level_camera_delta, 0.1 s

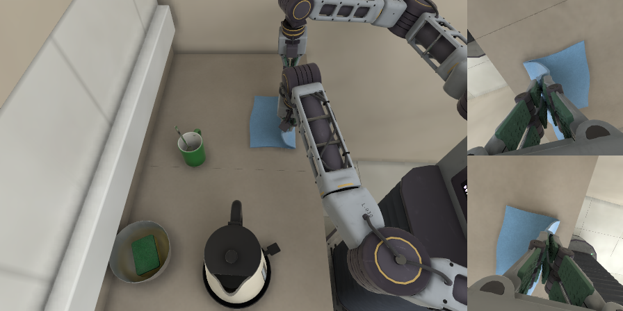R 151 648 731, 5 100 1, 99 -5 -13, 3. L 131 684 547, 1 96 27, -99 -3 12, 6. Camera 810, -4 85 53, 100 5 0

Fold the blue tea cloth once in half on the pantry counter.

R525497498500500505497 L523497498496500498501
